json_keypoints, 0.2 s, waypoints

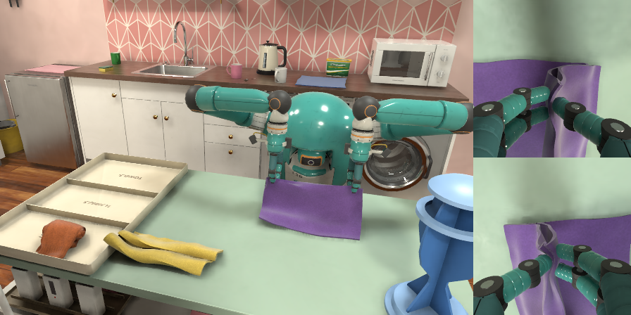R 485 -93 912, 11 0 -99, -99 -2 -11, 1, tips 0 -9 143, 12 11 146, -12 9 145. L 475 147 910, 11 0 -99, 99 3 11, 1, tips 0 8 143, 12 -10 145, -12 -10 144. Base. Camera 1436 46 1408, -88 -24 -41, -27 96 1
{"right": {"points": [471.2, -93.0, 1031.4, 495.2, -92.8, 913.4, 474.0, -93.3, 911.0], "thumb": [0.0, -8.5, 143.2], "index": [11.5, 10.8, 145.8], "middle": [-11.5, 9.1, 145.3]}, "left": {"points": [461.9, 147.0, 1029.7, 485.7, 147.6, 911.6, 464.8, 147.0, 909.2], "thumb": [0.0, 8.3, 142.7], "index": [11.5, -10.1, 145.0], "middle": [-11.5, -9.6, 144.4]}, "base": [0.0, 0.0, 0.000]}

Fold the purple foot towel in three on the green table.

{"right": {"points": [429.7, -92.7, 1005.7, 458.1, -92.5, 888.7, 438.3, -92.9, 885.6], "thumb": [0.0, 11.0, 132.6], "index": [11.5, -7.5, 137.7], "middle": [-11.5, -7.1, 137.9]}, "left": {"points": [428.5, 147.4, 1004.9, 448.8, 147.9, 886.3, 428.9, 147.4, 884.5], "thumb": [0.0, -9.8, 132.2], "index": [11.5, 6.9, 137.0], "middle": [-11.5, 5.6, 137.3]}, "base": [0.2, 0.3, 0.000]}
